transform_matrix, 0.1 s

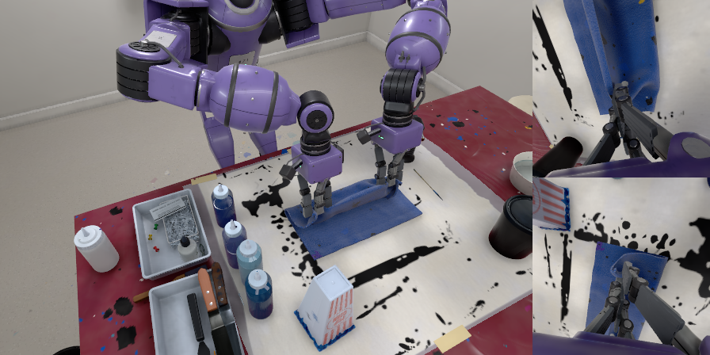R 670 -37 74, 22 0 -98, -98 0 -22, 0. L 668 174 73, 22 -1 -98, -98 0 -22, 0. Camera 1089 -334 708, -64 26 -72, 40 92 -3
right matrix: -0.002 -0.976 0.218 0.670 -1.000 0.002 0.001 -0.037 -0.001 -0.218 -0.976 0.074; gripper: 0.000
left matrix: -0.002 -0.976 0.218 0.668 -1.000 0.001 -0.006 0.174 0.006 -0.218 -0.976 0.073; gripper: 0.000

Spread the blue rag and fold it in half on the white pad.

right matrix: -0.002 -0.967 0.253 0.692 -1.000 0.002 0.002 -0.037 -0.003 -0.253 -0.967 0.047
left matrix: -0.002 -0.967 0.253 0.689 -1.000 0.001 -0.004 0.175 0.004 -0.253 -0.967 0.046
